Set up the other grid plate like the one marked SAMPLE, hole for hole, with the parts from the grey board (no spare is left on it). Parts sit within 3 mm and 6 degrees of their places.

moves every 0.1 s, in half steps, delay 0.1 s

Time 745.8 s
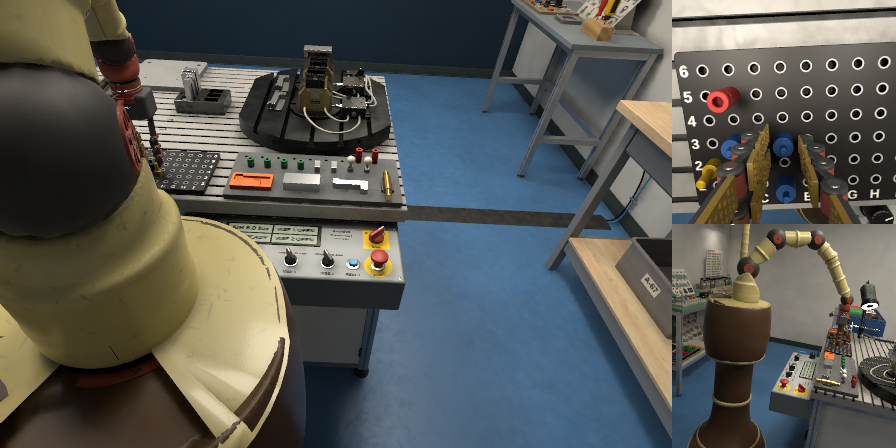C542 R383641460501600500600499499028e408492397

R526444500
R559462505
R589480509
R611494510
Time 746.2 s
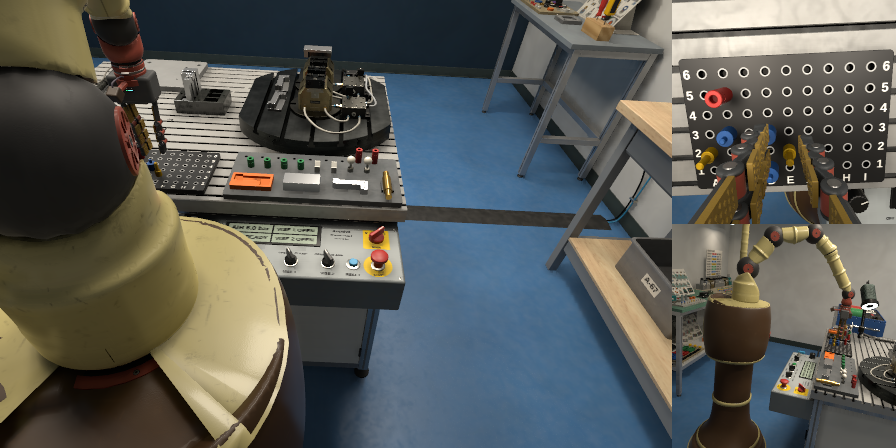C542 R390632461501600500600499499028e412484394

R614496513
R615500509
R614500508
R610498507
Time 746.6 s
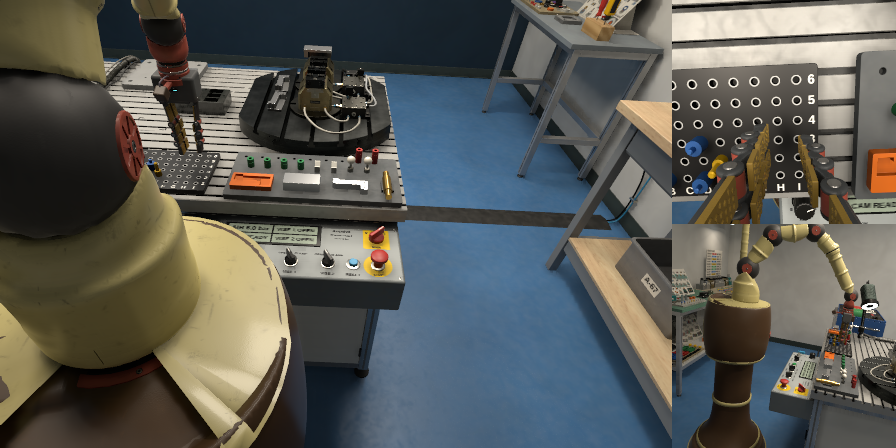C542 R413632464500600500600500499028e425483396

R605496509
R592498508501498498500
R579498509
R565498505
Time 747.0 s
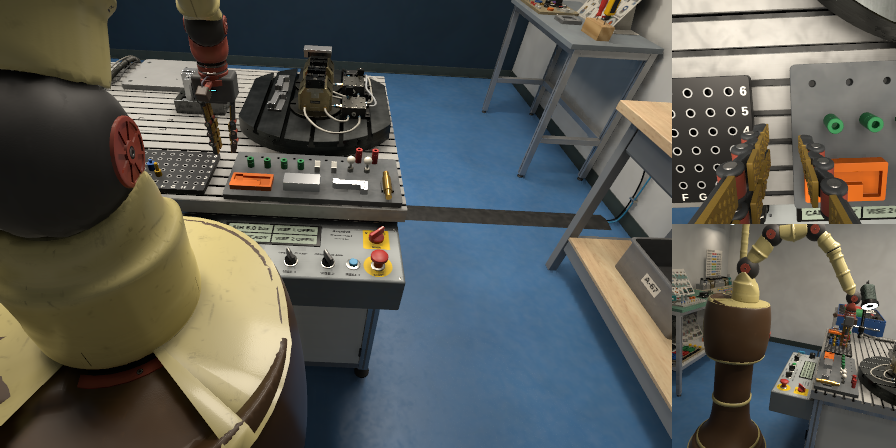C542 R433632466500600500600500500028e436482397

R556494506
R544496503
R532500502
R519506501
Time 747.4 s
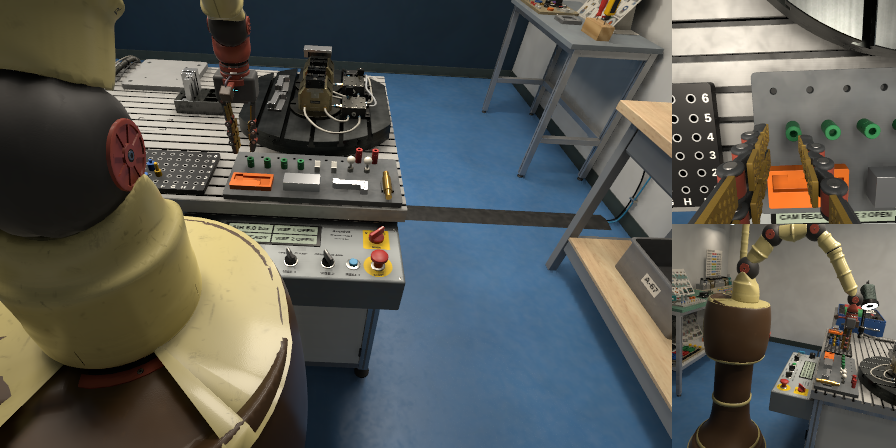C542 R443632467501600500600499500028e442483398

R511510500
R504512500
R502512496
R500510496
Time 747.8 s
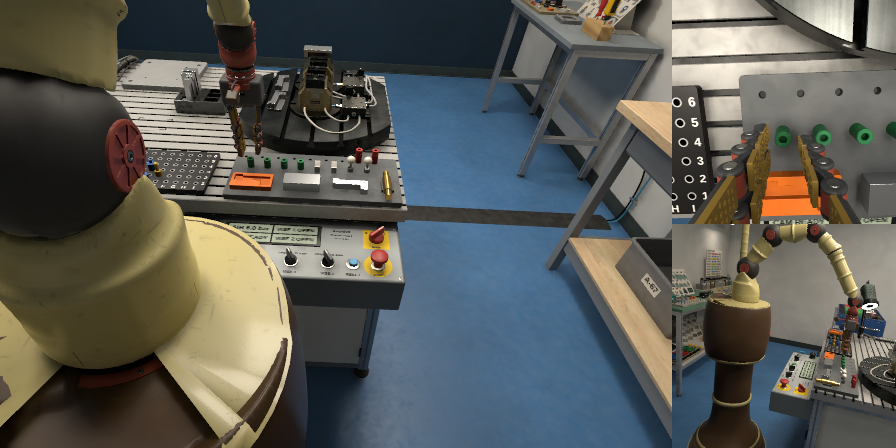C542 R446635468501600500600499500028e444485399

R500508496
R499504497
R499502497
hold
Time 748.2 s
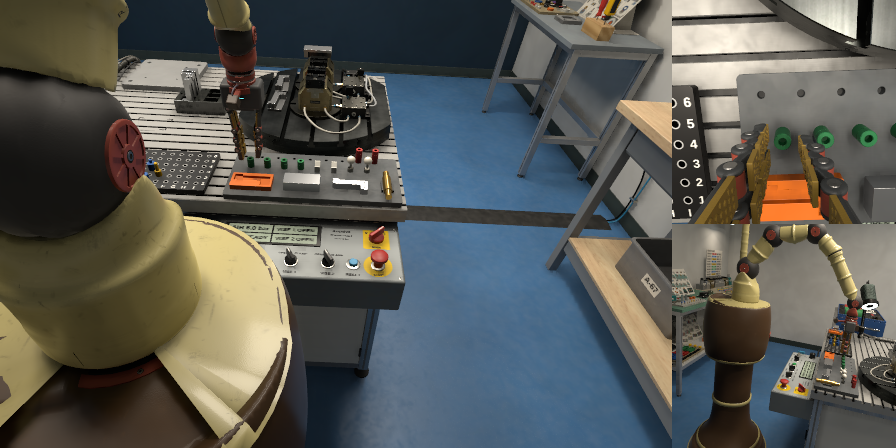C542 R446637468501600500600499500028e444486400

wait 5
R498496499
hold
hold
hold
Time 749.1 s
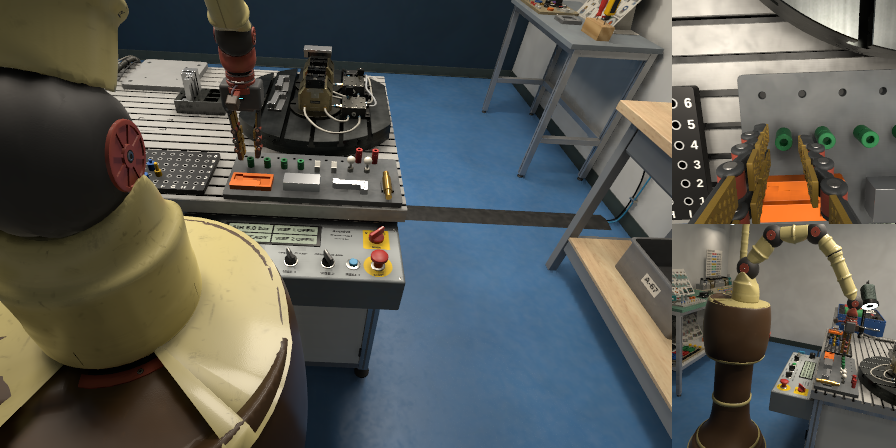C542 R445637468501600500600499500028e444486400

R499500497
R499504497
R499512497500502500500
R501516498
R502518496
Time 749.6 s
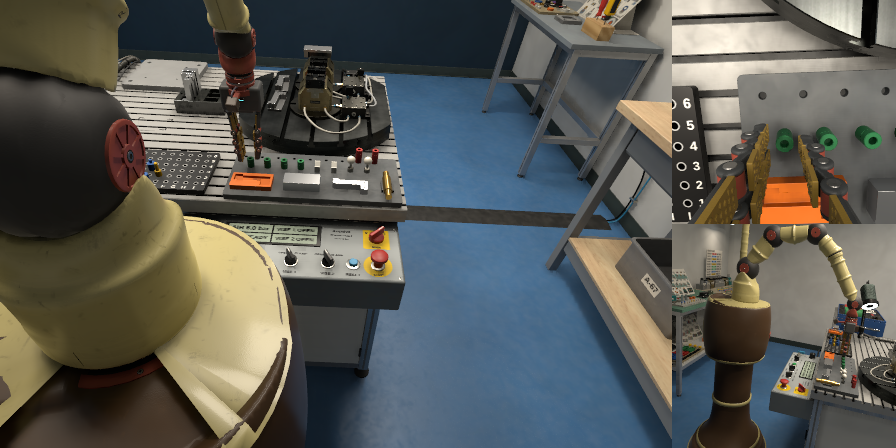C542 R445638468501600500600499499028e443487401

R502516496
R500512496
R499508497500500500500
R501504498
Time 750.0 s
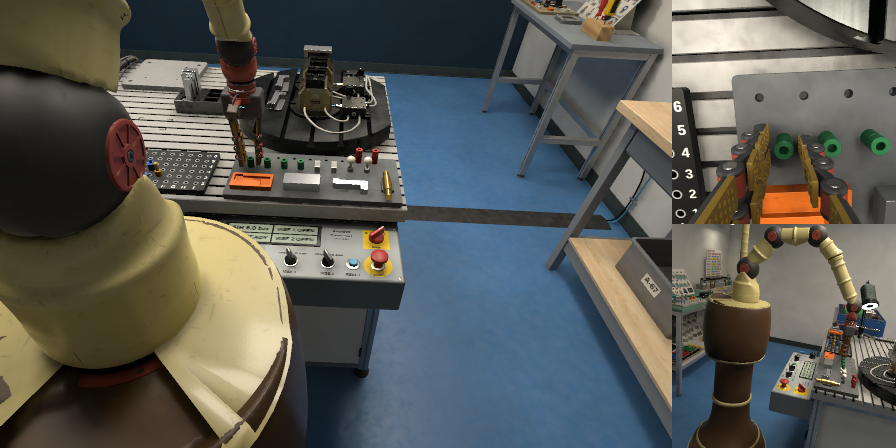C542 R445642467501600500600499499028e444490402

R501504498
hold
R499502497
hold
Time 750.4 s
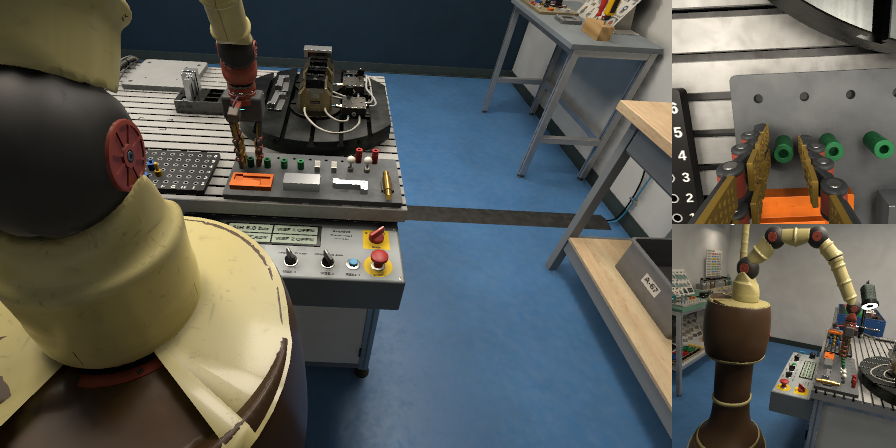C542 R445644467501600500600499499028e444491403

hold
hold
R501496498500500500472
hold
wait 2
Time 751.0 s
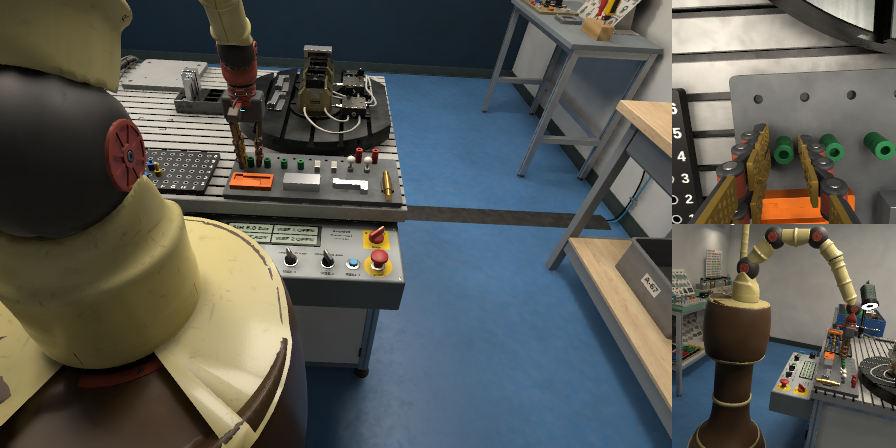C542 R445644468501600500600499499028e444491403

hold
hold
hold
hold
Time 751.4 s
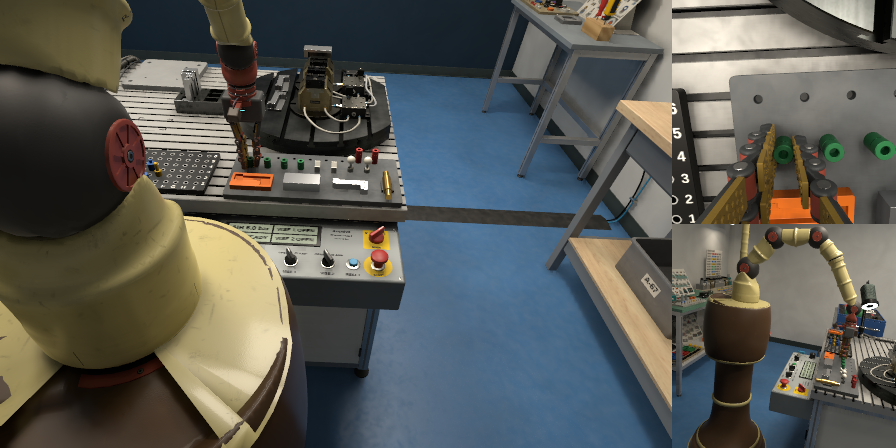C542 R445644468501600500600499499016e444491403

hold
hold
R499490497
R501482498
R502468496
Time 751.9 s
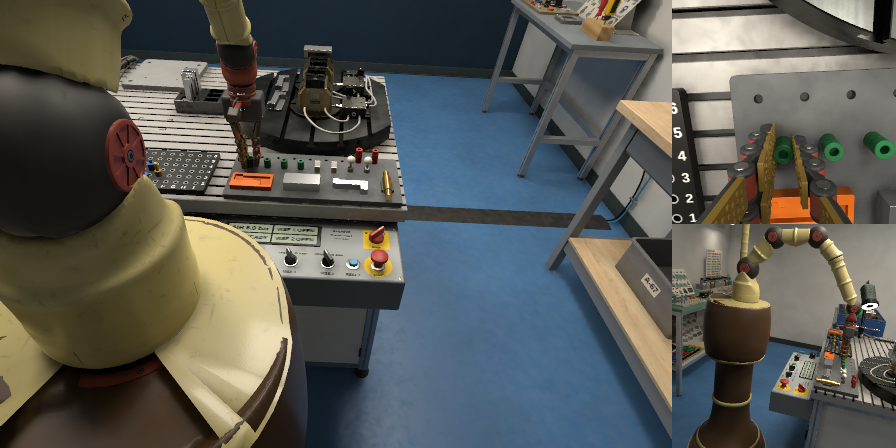C542 R445643468501600500600499499016e444491403

R500458496
R490450492
R478452486
R452468474
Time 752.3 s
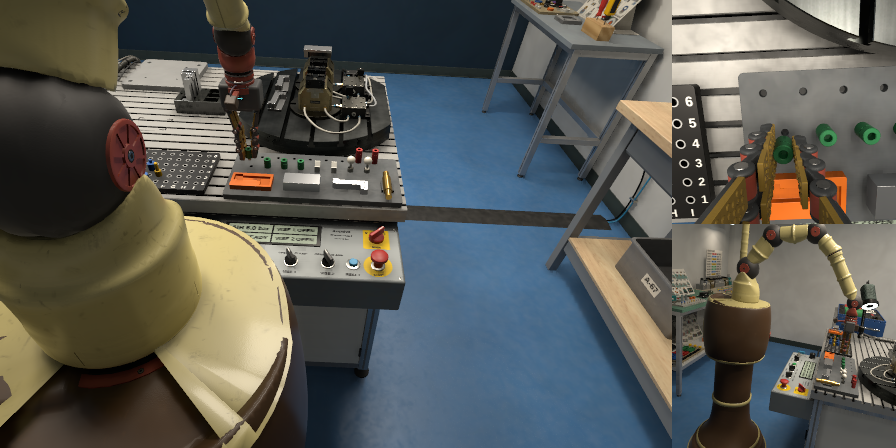C542 R444636467501600500600499499016e443486400

R427486461
R411498450
R407498448
R412496450
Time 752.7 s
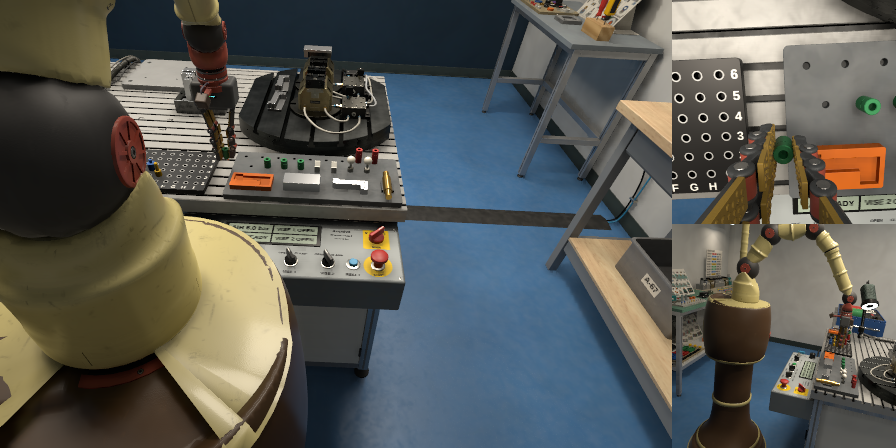C542 R430633459502600500600498499016e436481395

R422494454
R432496461
R444498468
R458502476
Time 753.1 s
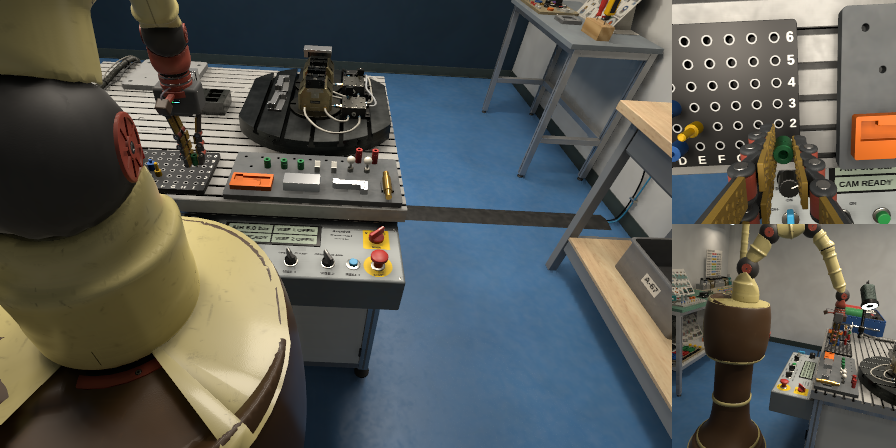C542 R414633450502600500600498499016e427478391

R471508481
R482514486
R491518490
R498518495
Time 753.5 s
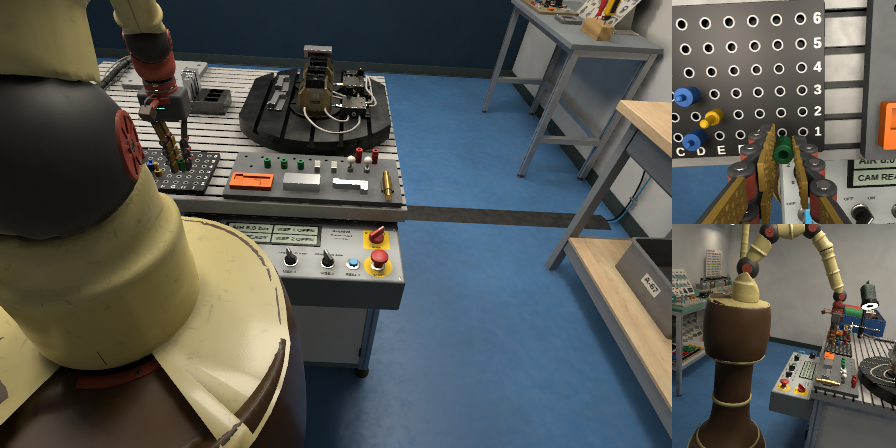C542 R408636447502600500600498499016e422479390

R502516496
R503512499
R503510499
R502508501
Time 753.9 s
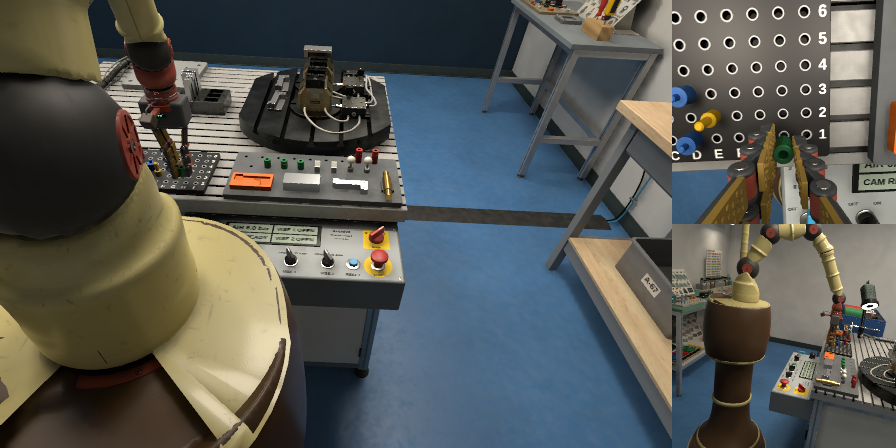C542 R408639447501600500600499499016e422481391

R502504501
R503502499
hold
R503500497
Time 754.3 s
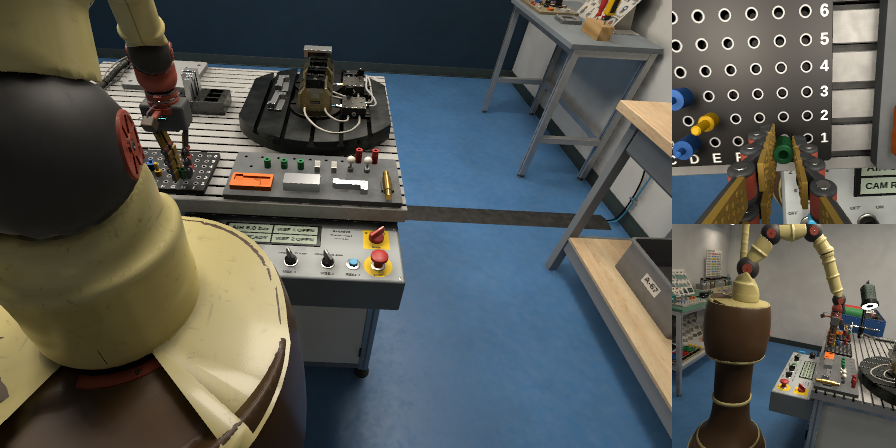C542 R408641447501600500600499499016e421483392

hold
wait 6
R504496500
hold
hold
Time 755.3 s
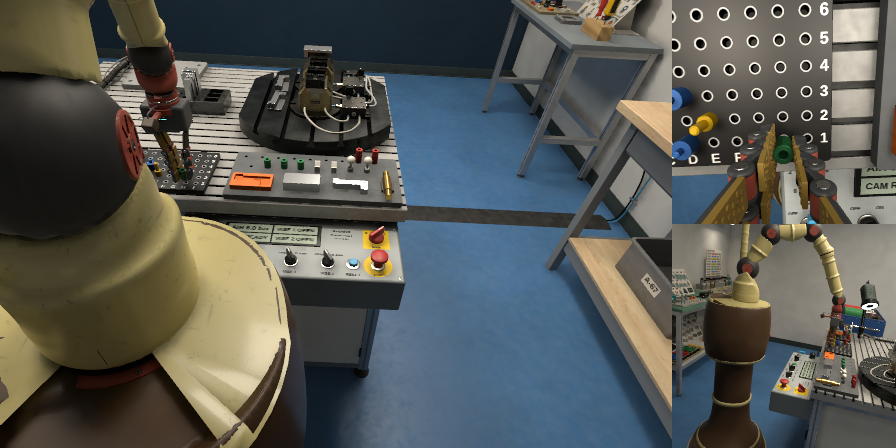C542 R408641447501600500600499499016e421483393

hold
R502498496
hold
R500500494
R502500496
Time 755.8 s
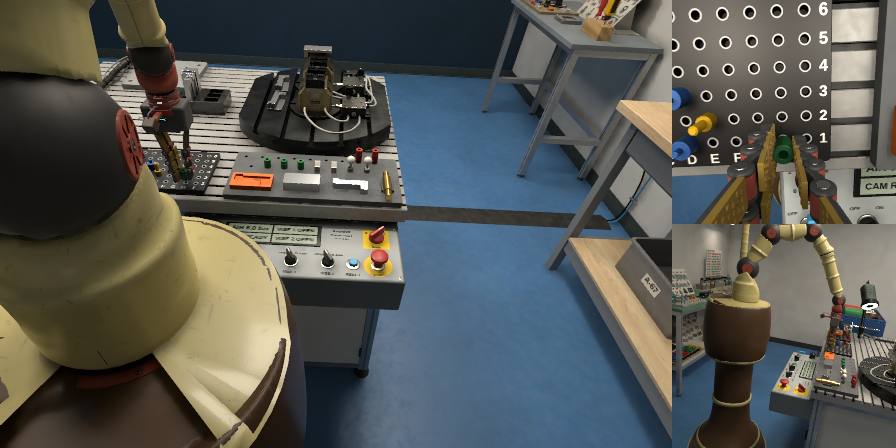C542 R408641447501600500600499499016e422483393

R502502496
R503502499
R503502499
R503502499
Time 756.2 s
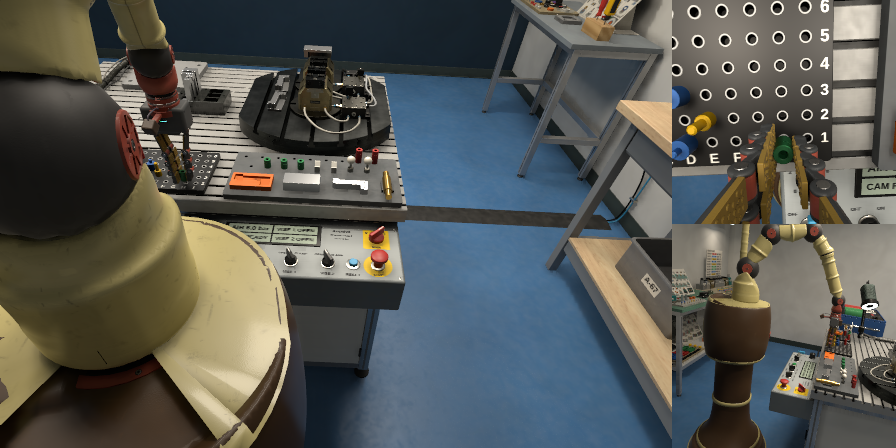C542 R408642447501600500600499499016e421484393

R501502498
R502502496
R502502496
R502502496
